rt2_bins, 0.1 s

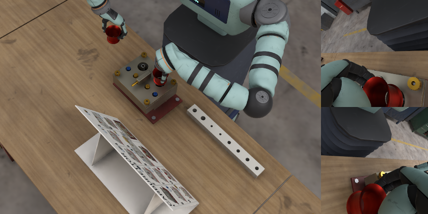R 372 -203 978, 14 -10 -98, -45 88 -15, 41, tips 13 13 104, 18 66 105, 3 66 105. L 382 34 957, 16 5 -99, 63 76 14, 41, tips 13 -12 104, 18 -66 105, 3 -65 105. Base. Camera 1057 512 2143, -42 -29 -86, -65 76 6

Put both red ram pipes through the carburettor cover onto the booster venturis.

0 128 128 128 128 128 128 172 128 128 128 128 128 128 128 128 128 129 128 126 128 128 128 172 128 128 128 128 128 128 128 128 128 128 128 128
